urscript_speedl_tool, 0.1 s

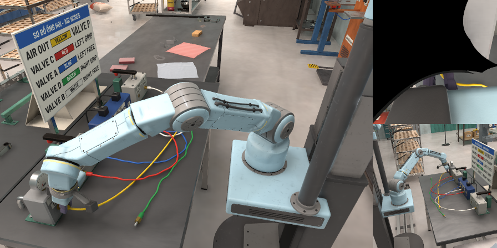R -349 640 491, -25 97 5, 21 0 98, 13. Base. Camera 692, 0 58 82, 100 0 0

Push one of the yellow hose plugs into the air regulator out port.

speedl(in_tool([-0.042, 0.004, -0.011, 0.00, 0.00, 0.00]), a=5)
rq_move(255)
set_base([0.000, 0.000, 0.00])
